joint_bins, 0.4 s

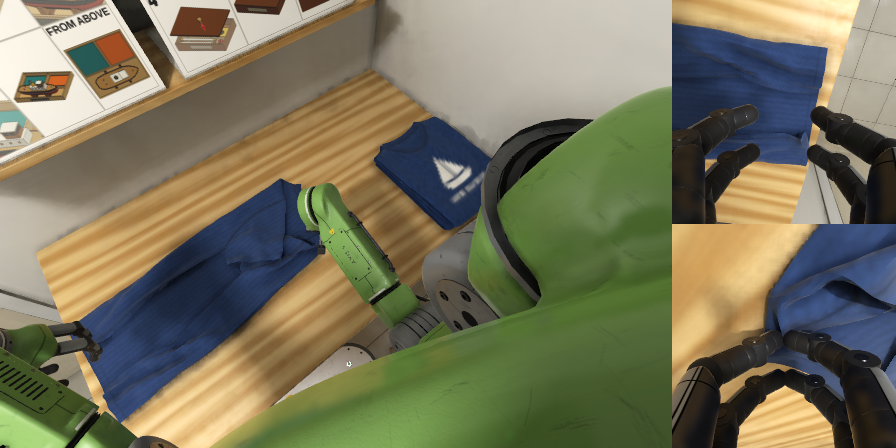R joints -5 -26 38 87 138 98 97, 454 -217 839, 29 -18 -94, 53 85 0, 0, tips 18 -8 146, 18 7 145, -18 6 145, -18 -5 145. L joints 27 -43 86 74 109 161 9, 361 341 1009, 0 0 -100, -29 96 0, 41, tips 19 29 147, 18 -29 147, -18 -28 147, -18 29 147. Torso joints 790. Base. Camera 87 -32 1617, 40 -24 -89, -51 -86 0

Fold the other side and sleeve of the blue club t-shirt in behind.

128 126 130 131 116 140 147 0 128 128 128 128 128 128 128 128 128 128 128 128 128 128 128 128 128 128 128 84 128 128 128 128 128 128 128 128 128 128 128 128 128 128 128 128
